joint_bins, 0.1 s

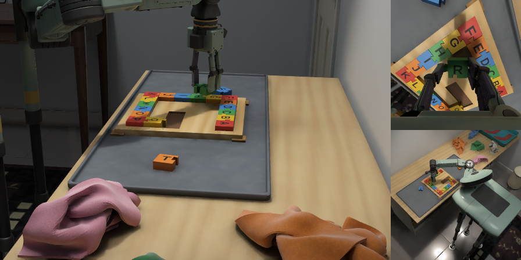R joints 63 108 -83 113 -71 88 -7, 664 -27 87, 0 1 -100, 85 -53 0, 51. Torso joints 556. Base. Camera 819 -1593 517, -11 93 -34, 99 12 1

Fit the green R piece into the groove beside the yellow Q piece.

142 128 128 130 129 128 146 88 128 128 128 128
